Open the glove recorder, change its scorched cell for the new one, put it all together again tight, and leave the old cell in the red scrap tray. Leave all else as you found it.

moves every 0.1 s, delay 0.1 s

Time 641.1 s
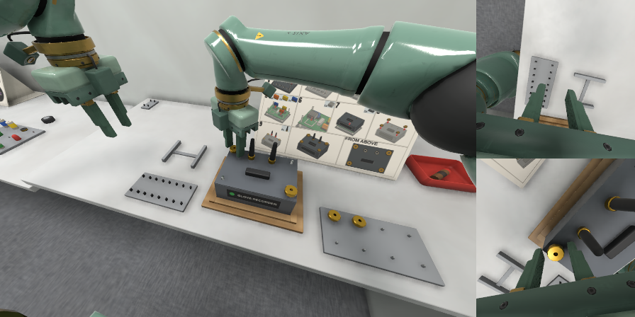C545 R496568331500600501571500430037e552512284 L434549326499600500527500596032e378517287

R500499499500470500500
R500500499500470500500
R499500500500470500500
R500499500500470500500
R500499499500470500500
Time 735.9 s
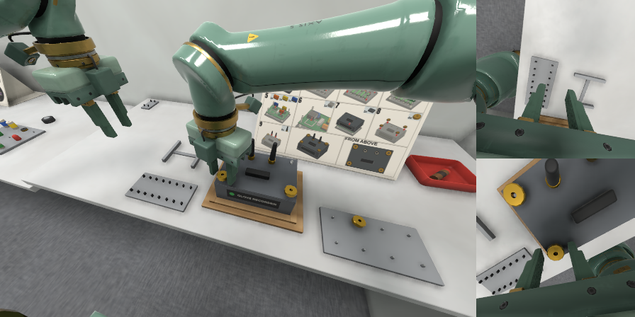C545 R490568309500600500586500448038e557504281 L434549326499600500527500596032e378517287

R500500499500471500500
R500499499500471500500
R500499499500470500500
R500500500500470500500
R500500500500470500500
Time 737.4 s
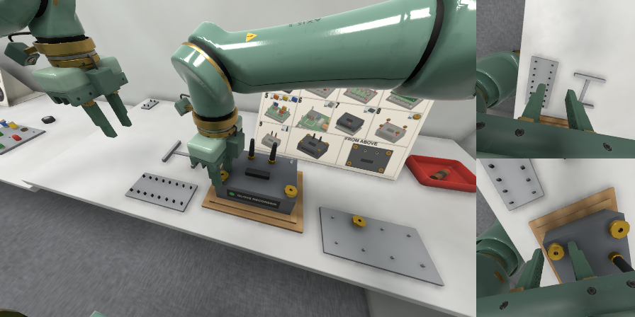C545 R491568309501600500532500595038e556503281 L434549326499600500527500596032e378517287

hold
hold
hold
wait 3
R500499499500500500496
hold
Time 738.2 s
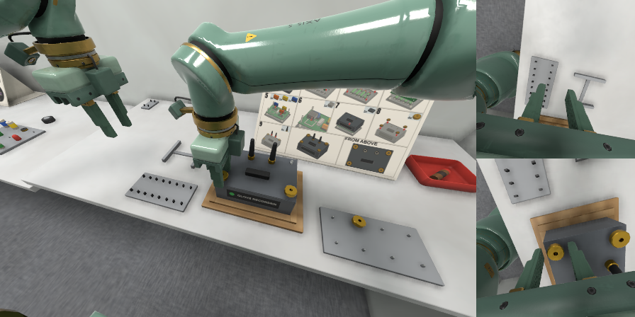C545 R491568309501600500527500596034e556503281 L434549326499600500527500596032e378517287

R500499499501500500496
hold
R500500500500500500496
hold
R500499499500500500496
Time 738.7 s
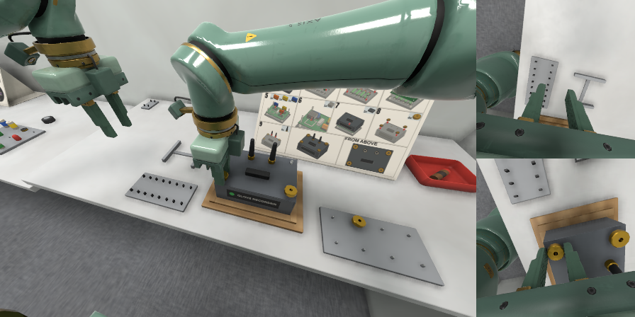C545 R491568309501600500527500596026e556503281 L434549326499600500527500596032e378517287

R500499499
R500499499500500500496
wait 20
R500499499500509500500
R500499499500525500500
R500499499500536500500
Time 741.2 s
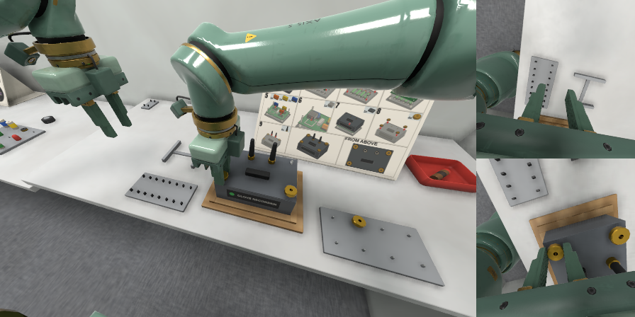C545 R491568309501600500544500590024e556503281 L434549326499600500527500596032e378517287

R500499499500539500500
R500499499500539500500
R500499499500538500500
R500499499500538500500
R500499499500539500500
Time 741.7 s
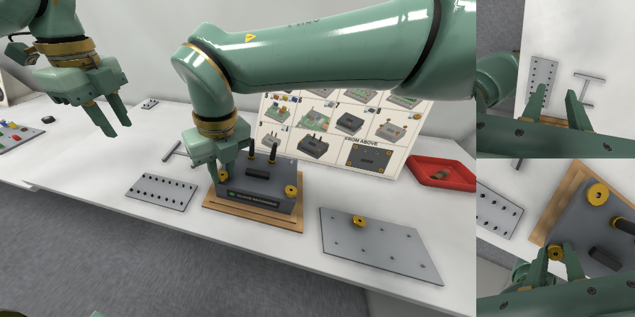C545 R491568309501600499590500543024e556503281 L434549326499600500527500596032e378517287

R500499499501539500500
R500499499501539500500
R500499499500539500500
R500499499500539501500
R500499499500539501500
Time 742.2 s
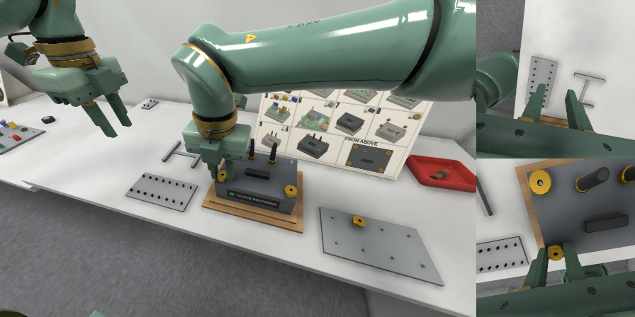C545 R490568309500600499595500470024e556504281 L434549326499600500527500596032e378517287

R500499500500538500500
R500499500500538500500
R500499499500539500500
R500499499500539500500
R500499499500539500500
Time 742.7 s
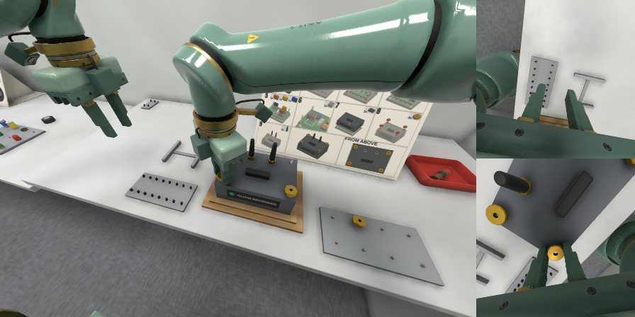C545 R490568309499600500543500410024e557504282 L434549326499600500527500596032e378517287

R500499499500539500500
R500499499500539500500
R500499499500539500500
R501499499500530500500
R501499499500514500500
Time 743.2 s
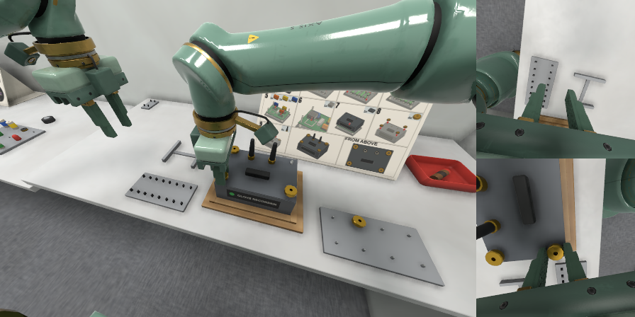C545 R490568309499600500480500402025e557504282 L434549326500600500527500596032e378517287

R500499499500504500500
hold
hold
R500499499500500500515
R500499499500500500514
hold
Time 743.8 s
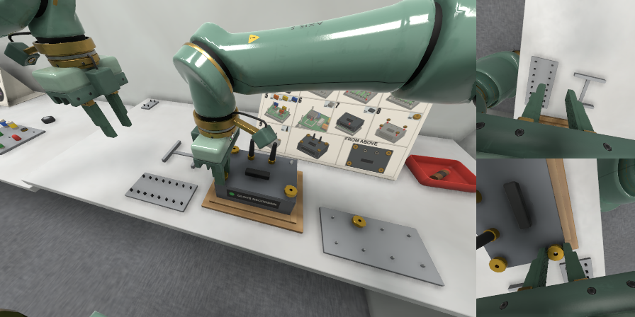C545 R490568309499600500472500404031e557504282 L434549326499600500527500596032e378517287

hold
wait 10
R500500500500493500500
R500500500500481500500
R500500499500472500500
R500499499500470500500
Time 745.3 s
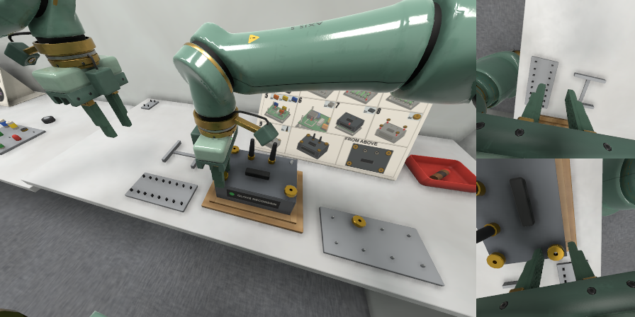C545 R490568309499600500486500401039e557504282 L434549326499600500527500596032e378517287

R500499499500470500500
R500499500500470500500
R500499500500470500500
R500500499500470500500
R500500499500470500500
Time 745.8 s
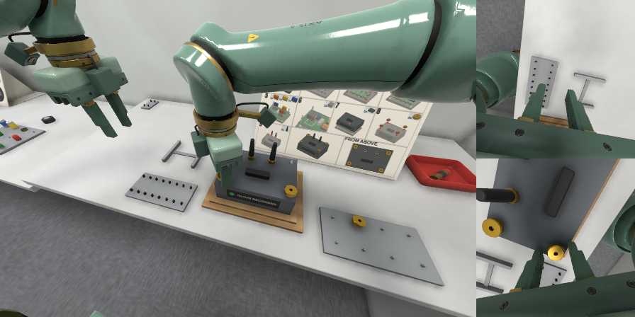C545 R490568309499600500543500410039e557504282 L434549326499600500527500596032e378517287

R500499499500470500500
R500499499501470500500
R500499499501470500500
R500499500500470500500
R500500500500471500500
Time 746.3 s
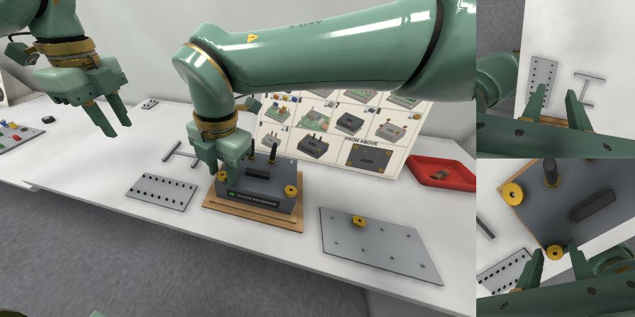C545 R490568309500600500586500448039e557504281 L434549326499600500527500596032e378517287

R499500499500470500500
R500499499500470500500
R500499500500470500500
R500500500500470500500
R500500499500470500500
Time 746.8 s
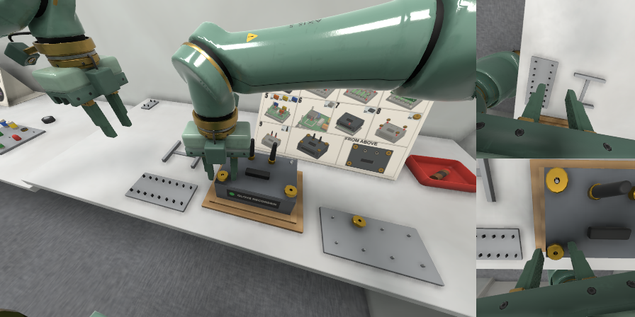C545 R490568309500600499600500503039e556504281 L434549326499600500527500596032e378517287

R500499499500470500500
R500499500500470500500
R500500500500470500500
R501500499500470500500
R501499499500470500500
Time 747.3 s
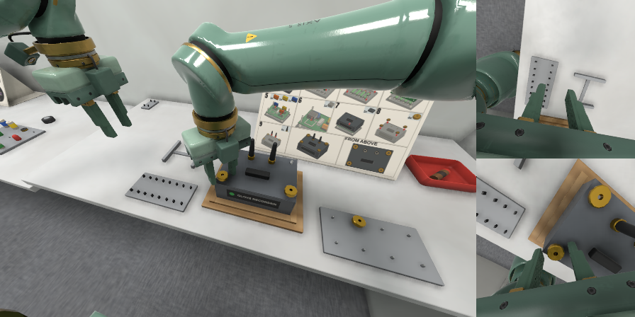C545 R491568309500600499582500558039e556503281 L434549326499600500527500596032e378517287

R500499500500470500500
R499499500500470500500
R500500499500470500500
R500499499500477500500
R500499500500490500500
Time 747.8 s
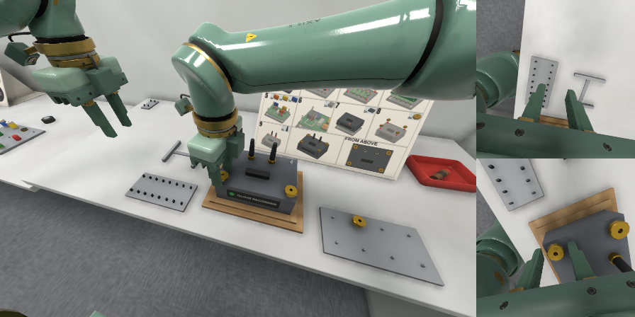C545 R491568309501600500532500595039e556503281 L434549326500600500527500596032e378517287

hold
R500500499
hold
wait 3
R500499499500500500496
hold
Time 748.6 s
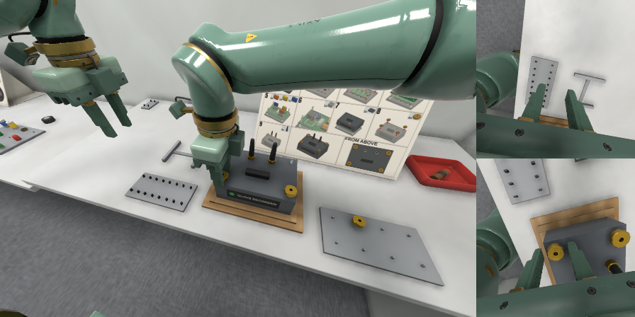C545 R491568309501600500528500596039e556503281 L434549326499600500527500596032e378517287

R500499499500500500496
hold
R500500500501500500496
hold
R500499499500500500496
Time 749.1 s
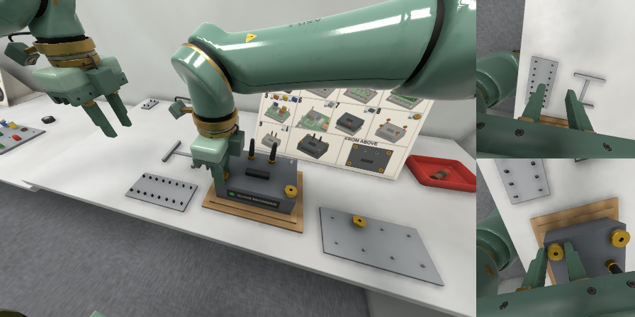C545 R491568309501600500528499596027e556503281 L434549326499600500527500596032e378517287

R500499499
R500499499500500500496
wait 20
R500499499500509500500
R500499499500525500500
R500499499500535500500
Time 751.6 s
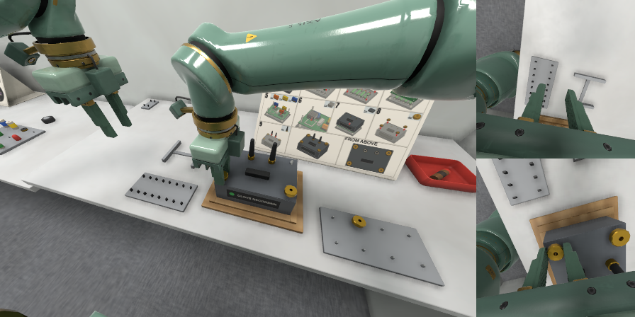C545 R491568309501600500538500592024e556503281 L434549326499600500527500596032e378517287

R500500499500538500506
R500500499500539500500
R500499499500495500500
R500499499500478500506
hold
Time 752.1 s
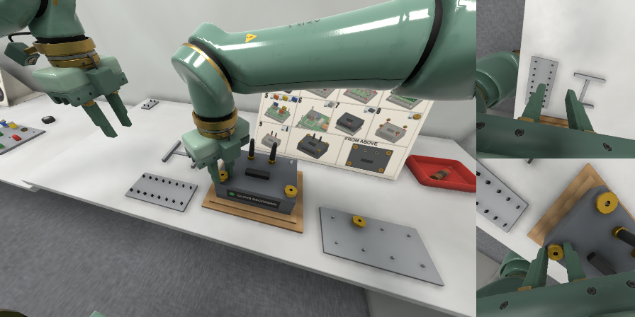C545 R491568309501600499570500571025e556503281 L434549326499600500527500596032e378517287

R500499500500500500506
hold
R500499499500500500515
hold
hold
hold
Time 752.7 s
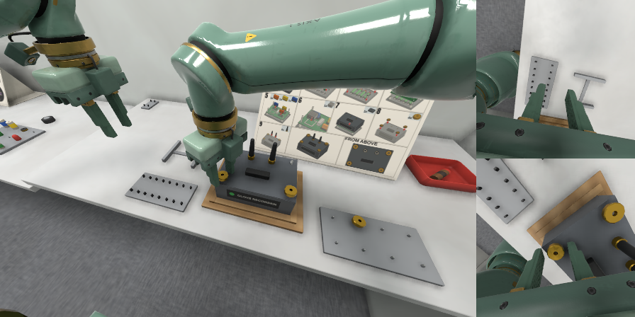C545 R491568309501600499565500576039e556503281 L434549326499600500527500596032e378517287

hold
R500500500
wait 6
R500499499500499500500
hold
R500499499500499500500
hold
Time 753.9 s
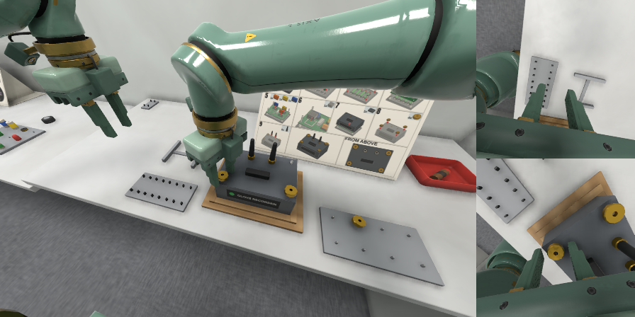C545 R491568309501600499564500577039e556503281 L434549326499600500527500596032e378517287

R500500500
hold
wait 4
R500499499500500500496
hold
R500499499500500500496
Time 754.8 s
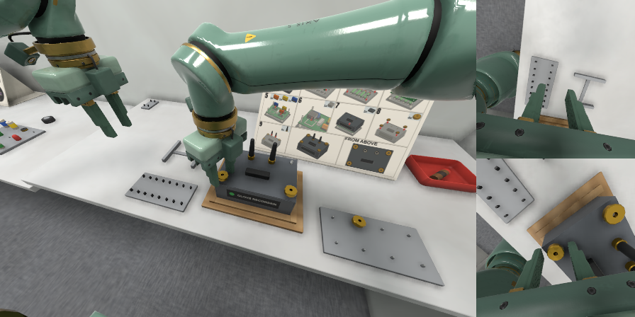C545 R491568309501600499564500577037e556503281 L434549326499600500527500596032e378517287

R500500500500500500496
R500500500501500500496
R500499499501500500496
R501499499500500500496
R501499499500500500496
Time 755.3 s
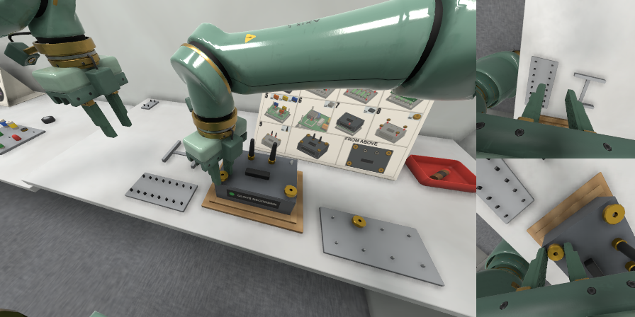C545 R491568309501600500564499577027e556503281 L434549326499600500527500596032e378517287

R500500499500500500496
hold
R500500499500500500496
hold
hold
hold
hold
hold
R500499500
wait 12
R500499499500502500500
R500499499500506500500
R500499499500510500500
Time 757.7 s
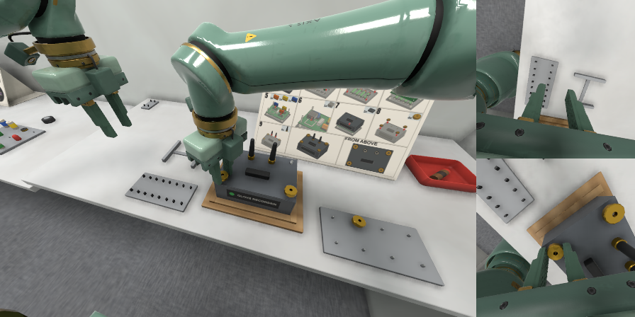C545 R491568309501600499565500576024e556503281 L434549326499600500527500596032e378517287

R500499499500510500500
R500499499500498500500
R500499499500494500500
hold
hold
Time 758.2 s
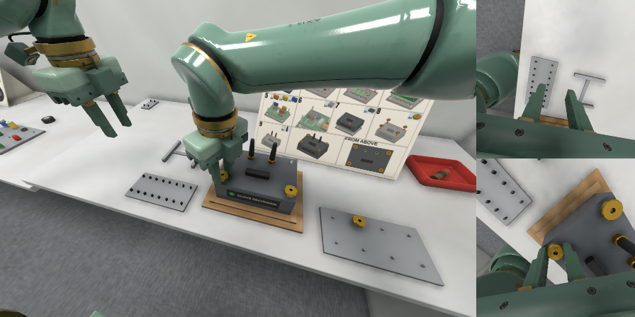C545 R491568309501600499568500574024e556503281 L434549326499600500527500596032e378517287

hold
R500499499500500500515
hold
hold
R500500500
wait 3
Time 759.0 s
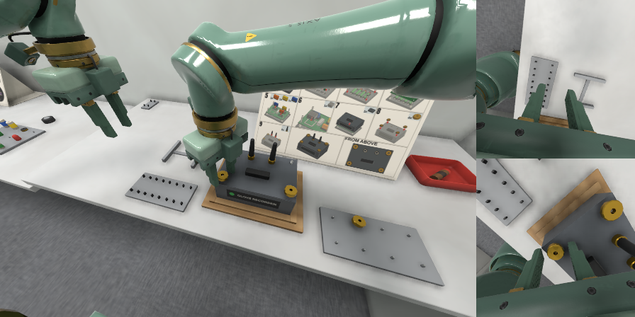C545 R491568309501600499568500574039e556503281 L434549326499600500527500596032e378517287

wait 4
R500492499
R502484498
R511482496500499501500
R521484494
R529490492500498500500
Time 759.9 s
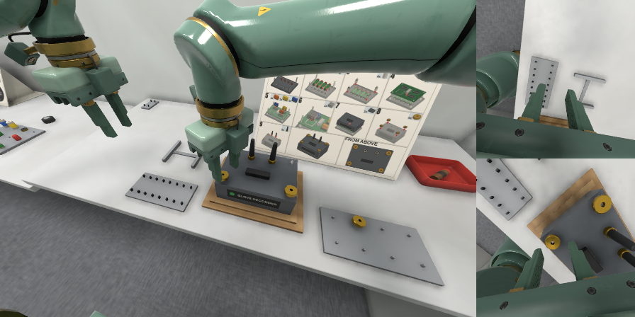C545 R494562308500600499567500574039e559500280 L434549326500600500527500596032e378517287

R532496491500497500500
R533499490500496500500
R534499490500496500500
R535499491500496500500
R535500491499496499500
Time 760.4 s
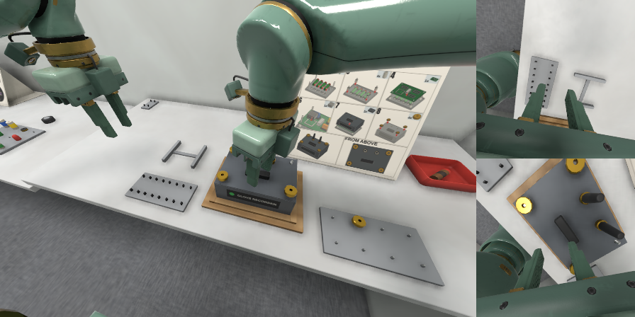C545 R514560303499600500561500579039e580498274 L434549326500600500527500596032e378517287

R535500490499496499500
R534499491500496499500
R534499491500495499500
R533500491499495500500
R534500491499496500500
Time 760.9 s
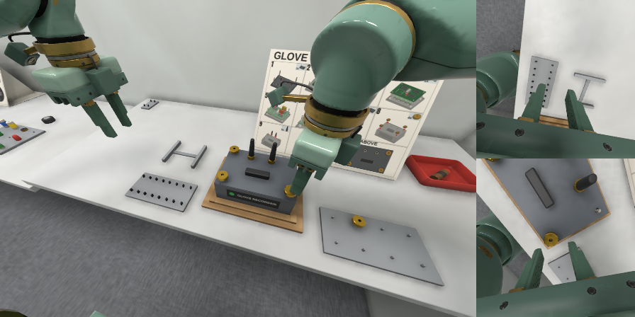C545 R533560298500600500554500584039e597498265 L434549326500600500527500596032e378517287

R534501491500496499500
R533504491500496499500
R533507492500496499500
R532510493500496500500
R531513493499496500500
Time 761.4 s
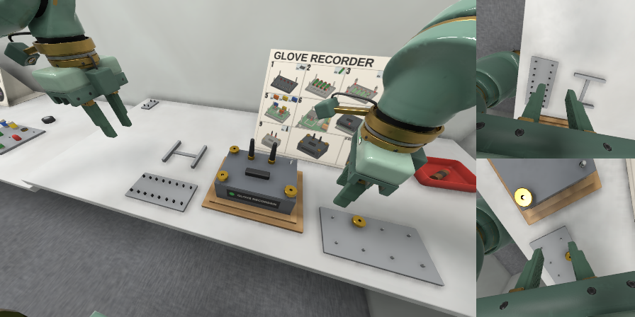C545 R550563294500600500548500587039e608500256 L434549326500600500527500596032e378517287

R531515493500496499500
R529516493500496499500
R521521494
R513526496500499500503
R508524497e505510498
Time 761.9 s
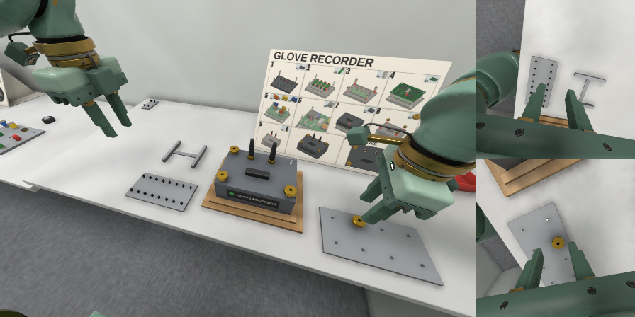C545 R564573291500600500543500590041e619507246 L434549326500600500527500596032e377517287

R504517498500500500496
R501509499
hold
hold
hold
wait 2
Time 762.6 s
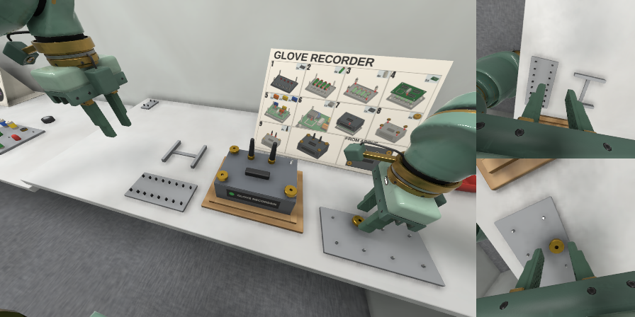C545 R565579290500600500543500590038e621511245 L434548326499600500527500596032e378517287

R500502500500500500503
R501505500500500500497
R501508500
R500510500500500500495
R500509500
R500507500
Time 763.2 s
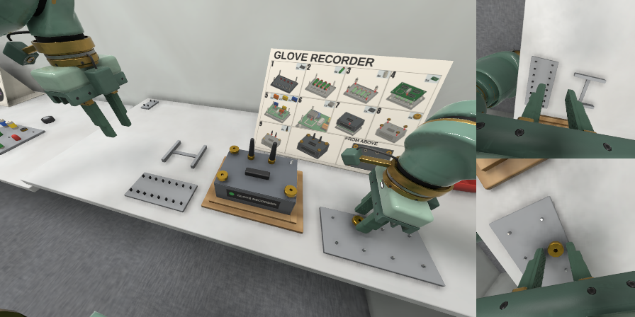C545 R566584291500600499543501590034e621513247 L434548326499600500527500596032e378517287

hold
hold
hold
R500500499500500500495
hold
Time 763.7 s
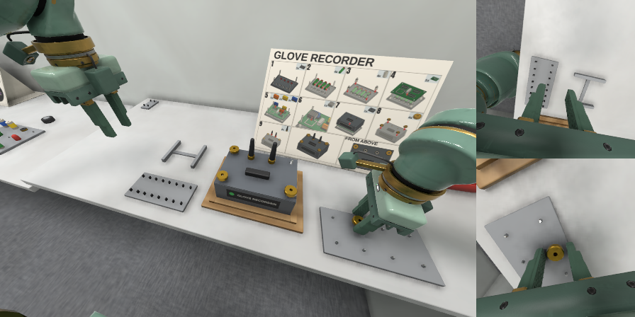C545 R566585291500600500543500590034e621513247 L434548326499600500527500596032e378517287

R500499500500500500495
R500499500500500500495
R500499499500500500495
R500500500500500500495
hold
R500500500501500500495
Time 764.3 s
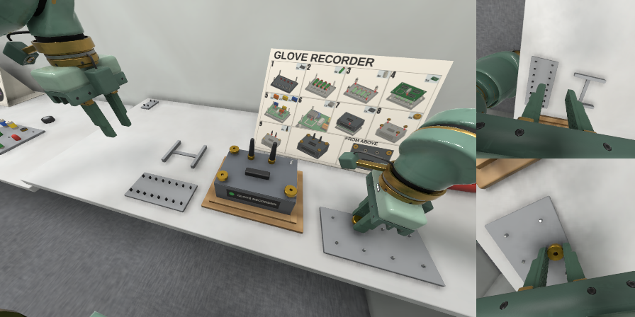C545 R566585291500600499543501590023e621513247 L434548326499600500527500596032e378517287

hold
hold
hold
hold
R500492500
R500482501
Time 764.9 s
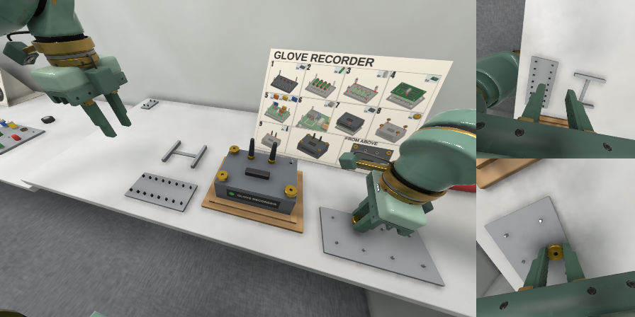C545 R566585291500600500543500590023e621514247 L434548326499600500527500596032e378517287

R499473502500499499500
R496468502500497499500
R490468507500494500500
R485471512499491500500
R482473514499489500500
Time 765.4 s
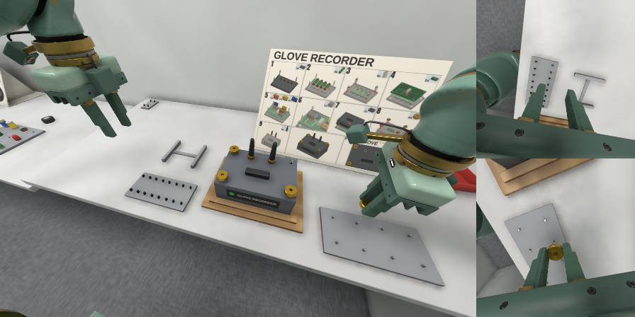C545 R563569293500600500536500593023e618507246 L434548326499600500527500596032e378517287

R481475515500488500500
R479482518501488500500
R477489521501487500500e477490520
R476495523500485500500e476492521
R475497523500485501500
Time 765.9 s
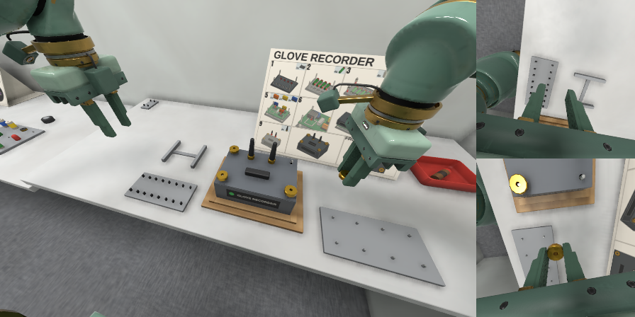C545 R551559304501600499513500599023e607499256 L433548326499600500527500596032e378517287

R475498523501485501500
R475499524501485500500
R474499524501485500500
R475500522501486500500
R481503516501489500500
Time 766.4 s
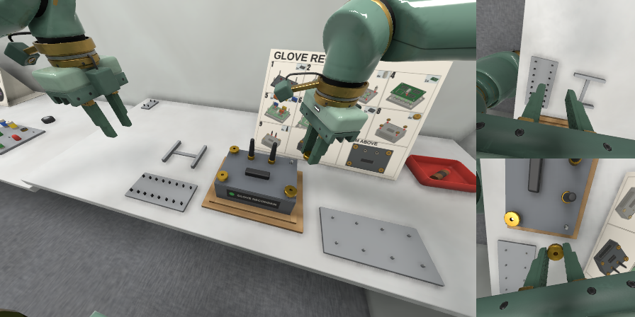C545 R537559317501600499484501599023e592499268 L434549326499600500527500596032e378517287

R488506511501493500500
R495505505
R499501501500499501500
R500499499
hold
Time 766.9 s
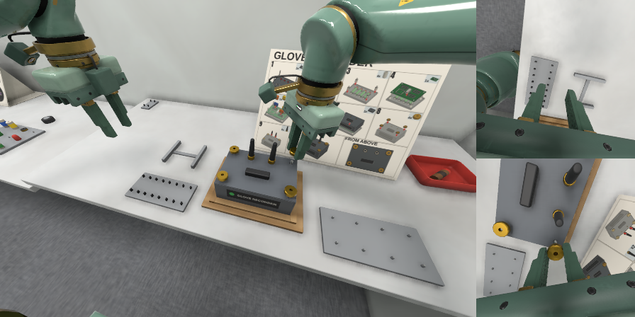C545 R532561321500600500474500597023e586500273 L434549326499600500527500596032e378517287

R500500499
R500502499
R500504499
R500505499
R500505499
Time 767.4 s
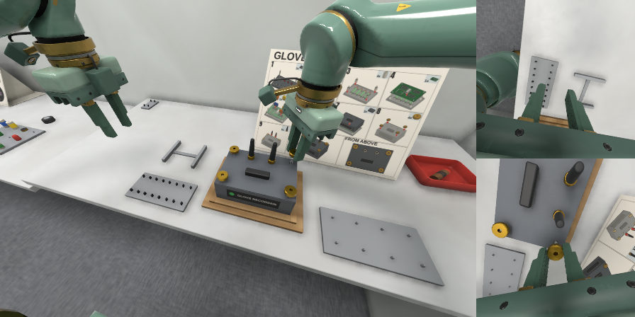C545 R532563321500600500474500597023e586501273 L434549326499600500527500596032e378517287

R500505499
R500505499
R500504500
R500503500
hold
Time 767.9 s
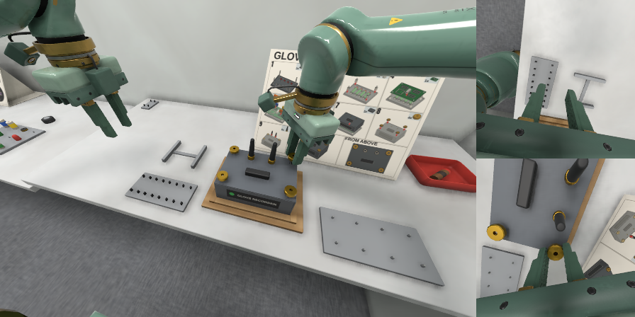C545 R532565321500600500475500597023e587502274 L434549326499600500527500596032e378517287

R500501499
R500501499
R500502499
R500502500
R500502500
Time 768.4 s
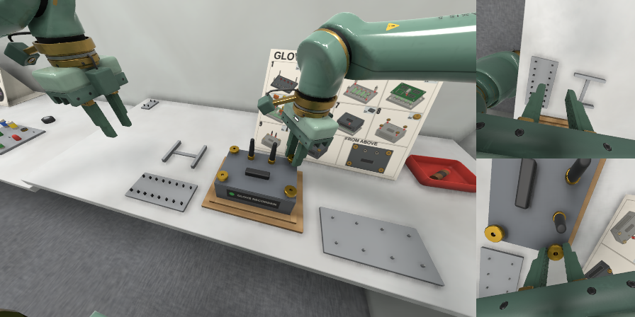C545 R532567321500600500475500597023e587503274 L434549326499600500527500596032e378517287

hold
R500501499
R500502499
R500502499
R500499499
hold
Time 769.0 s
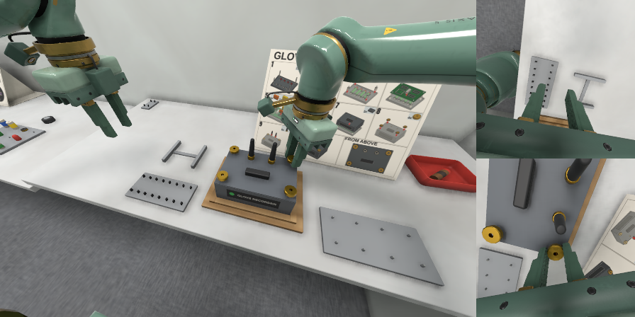C545 R532567322500600500475500597023e587504274 L434549326500600500527500596032e378517287

hold
hold
hold
hold
R499500499
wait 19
R499500499500503500500
R499500499500510500500
